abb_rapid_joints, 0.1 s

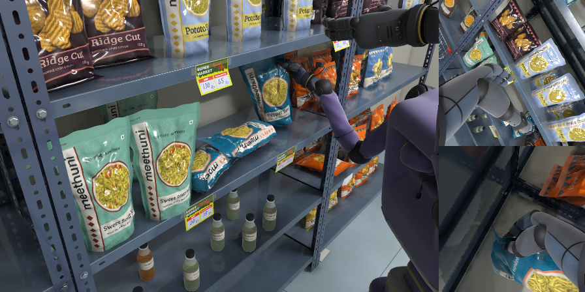R joints 27 24 37 119 1 -43 107, 492 -601 1193, 95 -3 32, -4 -100 1, 0, tips 18 32 106, 26 43 108, 7 43 108. L joints 104 26 -24 99 78 -83 123, 472 92 1452, 4 -100 -2, -95 -5 31, 83, tips 17 11 104, 26 -92 107, 7 -92 107. Torso joints 297. Camera 732 795 1547, 0 -89 -46, -100 0 -1
T_ROB_R: MoveAbsJ [26.7,23.8,37.1,118.9,0.7,-42.7,107.3], vmax, fine, tool0;
T_ROB_R: g_MoveTo 0.0;
T_ROB_R: Set_thumb [18.3,31.9,106.3];
T_ROB_R: Set_index [26.3,43.3,108.2];
T_ROB_R: Set_middle [7.2,43.4,108.2];
T_ROB_L: MoveAbsJ [104.2,25.6,-24.4,99.0,77.8,-83.5,122.6], vmax, fine, tool0;
T_ROB_L: g_MoveTo 82.6;
T_ROB_L: Set_thumb [16.7,10.8,104.2];
T_ROB_L: Set_index [26.3,-91.8,106.6];
T_ROB_L: Set_middle [7.2,-91.8,106.6];
Set_torso [297.3];

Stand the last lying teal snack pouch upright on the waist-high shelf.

T_ROB_R: MoveAbsJ [22.4,22.8,40.0,122.3,2.6,-41.7,107.8], vmax, fine, tool0;
T_ROB_R: Set_thumb [19.9,60.6,92.2];
T_ROB_R: Set_index [26.3,22.7,94.9];
T_ROB_R: Set_middle [7.2,30.5,101.0];
T_ROB_L: MoveAbsJ [104.3,25.6,-24.4,98.9,77.7,-83.5,122.6], vmax, fine, tool0;
